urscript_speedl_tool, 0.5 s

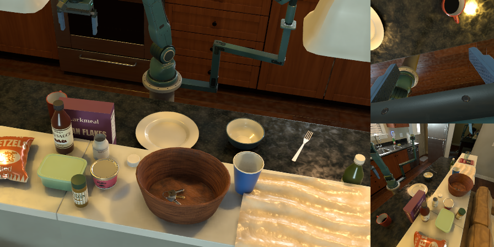R -339 1005 1627, 0 100 0, -98 0 18, 110. Camera 2308, 3 66 75, 100 -5 0

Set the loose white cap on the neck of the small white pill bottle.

speedl(in_tool([0.046, -0.042, 0.011, -0.04, 0.05, 0.00]), a=5)
rq_move(95)
